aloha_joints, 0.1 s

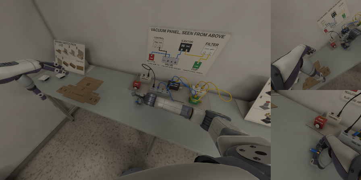R joints 36 40 -59 103 17 -63 90, 573 -143 2, 13 35 -93, 93 -37 0, 12, tips 18 28 106, 17 66 108, 7 44 74, -10 41 66, -21 39 60. L joints 47 66 -13 130 87 -73 13, 459 220 377, 26 -22 -94, -72 60 -34, 96, tips 15 12 123, 21 -106 124, 4 -106 125, -13 -107 122, -28 -104 102. Torso joints 765. Base. Head -13 46. Camera 129 -18 618, 68 -16 -72, -23 -97 0
[0.820, 1.148, -0.221, 2.261, 1.519, -1.273, 0.232, 1.00, 0.015, 0.012, 0.123, 0.021, -0.106, 0.124, 0.004, -0.106, 0.125, -0.013, -0.107, 0.122, -0.028, -0.104, 0.102, 0.623, 0.696, -1.036, 1.806, 0.289, -1.100, 1.565, 0.12, 0.018, 0.028, 0.106, 0.017, 0.066, 0.108, 0.007, 0.044, 0.074, -0.010, 0.041, 0.066, -0.021, 0.039, 0.060, 0.765, 0.000, 0.000, 0.000, -0.234, 0.801]

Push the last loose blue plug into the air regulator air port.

[0.818, 1.148, -0.220, 2.261, 1.519, -1.272, 0.231, 1.00, 0.015, 0.012, 0.123, 0.021, -0.106, 0.124, 0.004, -0.106, 0.125, -0.013, -0.107, 0.122, -0.028, -0.104, 0.102, 0.614, 0.687, -1.039, 1.790, 0.275, -1.087, 1.567, 0.12, 0.018, 0.029, 0.106, 0.018, 0.066, 0.108, 0.007, 0.044, 0.074, -0.010, 0.041, 0.065, -0.021, 0.039, 0.060, 0.765, 0.000, 0.000, 0.000, -0.232, 0.801]
